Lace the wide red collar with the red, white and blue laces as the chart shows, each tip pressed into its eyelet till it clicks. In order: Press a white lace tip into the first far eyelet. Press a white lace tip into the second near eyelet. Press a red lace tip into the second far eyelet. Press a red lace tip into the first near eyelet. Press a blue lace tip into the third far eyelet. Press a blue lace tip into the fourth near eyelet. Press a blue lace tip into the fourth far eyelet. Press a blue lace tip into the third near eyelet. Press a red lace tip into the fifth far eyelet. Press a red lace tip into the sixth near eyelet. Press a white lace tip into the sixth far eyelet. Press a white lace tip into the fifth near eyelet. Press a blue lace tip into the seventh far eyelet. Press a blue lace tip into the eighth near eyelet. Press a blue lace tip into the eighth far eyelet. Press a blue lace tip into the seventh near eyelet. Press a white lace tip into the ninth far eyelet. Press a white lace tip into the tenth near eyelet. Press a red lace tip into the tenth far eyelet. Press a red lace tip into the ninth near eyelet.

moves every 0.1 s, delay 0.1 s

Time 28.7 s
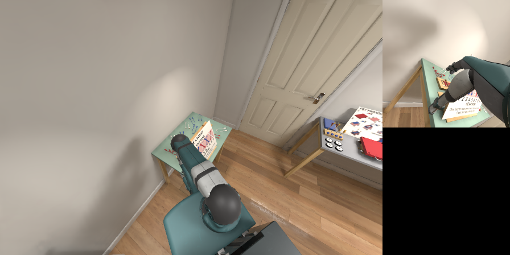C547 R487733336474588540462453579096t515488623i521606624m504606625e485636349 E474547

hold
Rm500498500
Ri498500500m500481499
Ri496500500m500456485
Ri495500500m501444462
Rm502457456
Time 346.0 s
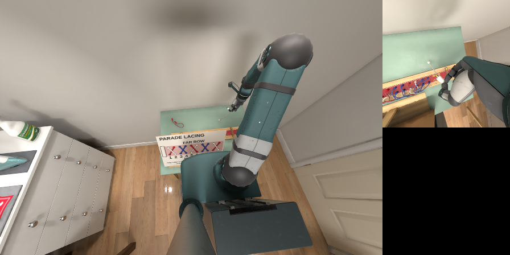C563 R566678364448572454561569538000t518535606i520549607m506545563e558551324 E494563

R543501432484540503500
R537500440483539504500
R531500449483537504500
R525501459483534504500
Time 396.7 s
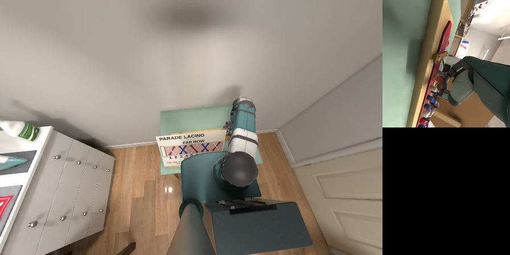C563 R565728356423546457548500412000t518535607i520549608m506545565e568636345 E494563

Rt500505498i500495497
R502501501500501500500t500506497i500494496m500500499
R504501502
R505501503t500507496i501493495m500500498
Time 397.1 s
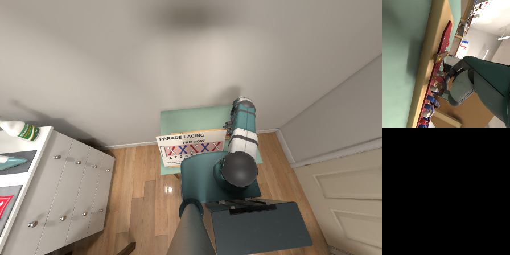C563 R566728356423547457548500412000t518535607i520549608m506545565e568637344 E494563

R505502504501501500500t500508496
Rt500509496i499492495
R501502500i501492495
R499503499t500506497i501494496
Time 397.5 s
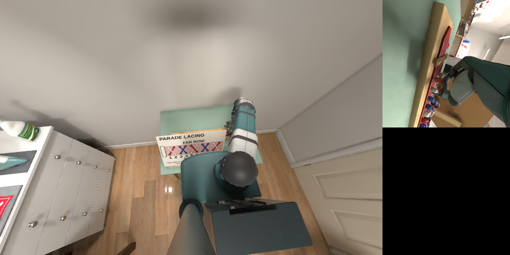C563 R567728358422547459547500412000t518535606i520549607m506545563e569639343 E494563

R499505500t500505498i500495497m500500502
R499506500m500499503
R500506499
R500505499t500506497i501494496
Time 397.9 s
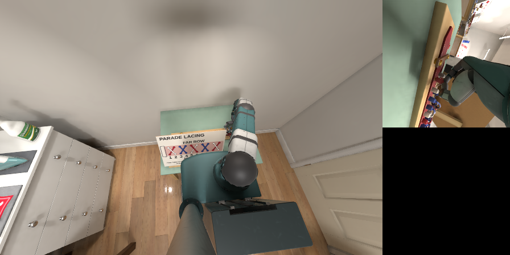C563 R567729358422547458547500412000t518535607i519549608m506544564e569640343 E494563

R499504500t501507497i502493496
Ri502492495m500501499
Rt501508496
Ri502491494m500501498
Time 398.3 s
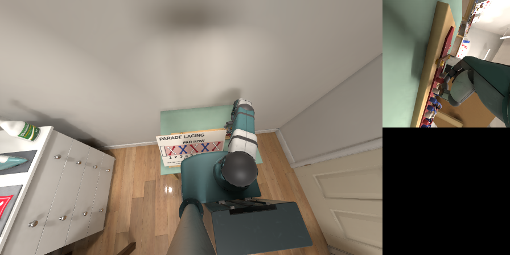C563 R567730358422547458547500412000t517535606i519550608m506544566e569641343 E494563

hold
hold
Rt501505497i501497496m500499502
R499501500t500499500i499506499m500497504
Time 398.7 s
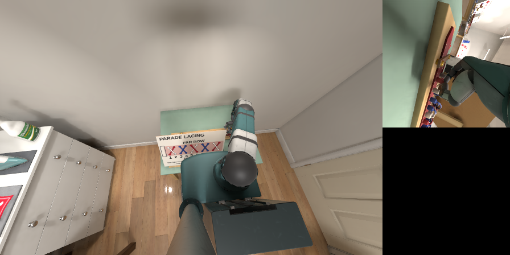C563 R567730358422547458547500412000t517536606i519550608m506545564e569641343 E494563

R500500500t500495501i498513500m500497507
R500498500t500494502i498513501m500500508
R502493500t501494501m500501506
R504487502t501498500
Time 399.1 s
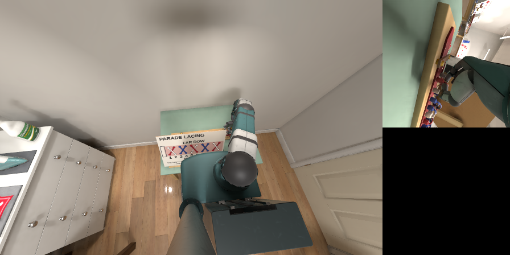C563 R567730357422547458547500412004t517532607i518560608m506542570e569640343 E494563

R506480504500501500500t500500499m500501502
R507477502500502498500
R507484491501507487500i500499500
R505494479502513474500
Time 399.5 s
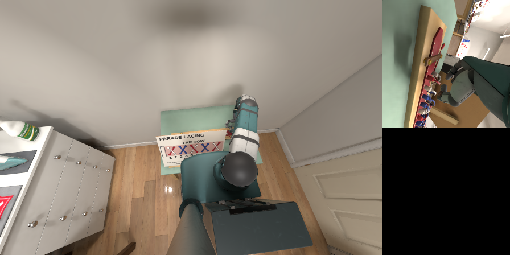C563 R569722358422548460545500411009t518530607i518564608m506544574e571632345 E494563

R504499473502518467500
R503500473503521464500
R503502473504524464500
R503503474504525465500
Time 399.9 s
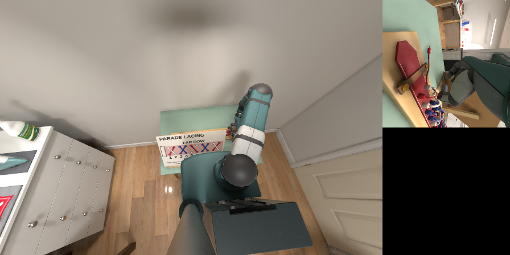C563 R572722349442579479520489403008t517530606i518563608m506544574e575606345 E494563

R502506477504525469500
R501509482504523474500
R501511487503518481500
R501510492502513488500
